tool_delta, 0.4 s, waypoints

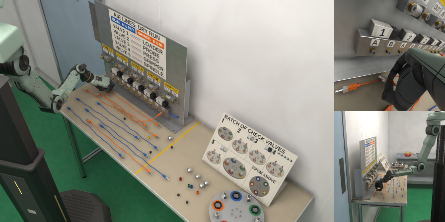R -399 1434 1662, 10 98 18, 99 -10 1, 0, tips 23 43 128, 24 69 131, 8 53 77, -13 50 69. Base. Camera 1464, 0 70 71, 100 0 0

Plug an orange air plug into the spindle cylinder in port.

R501501491500500502500t501516492i504482488m500501499r500502499 B500500500
